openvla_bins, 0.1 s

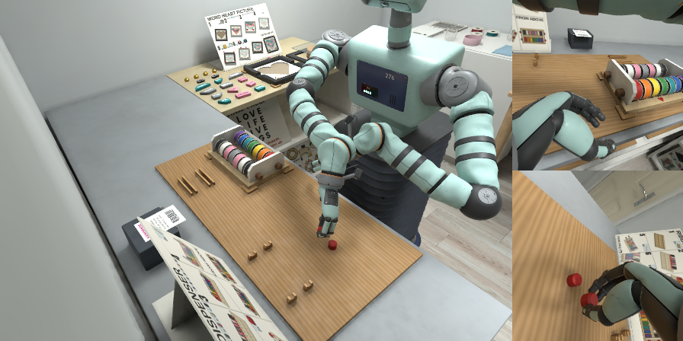R 169 150 846, -20 75 63, -6 63 -77, 14, tips 13 27 104, 20 54 105, 5 53 104. L 195 -30 1037, -27 8 96, 76 -60 26, 30, tips 13 -18 104, 20 -61 106, 5 -61 106. Base. Camera 704, -6 -78 -62

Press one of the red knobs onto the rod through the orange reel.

128 127 128 128 128 128 1 128 128 128 128 128 128 128 128 128 128 127 129 128 128 128 95 128 128 128 128 128 128 128 128 128 128 128 128
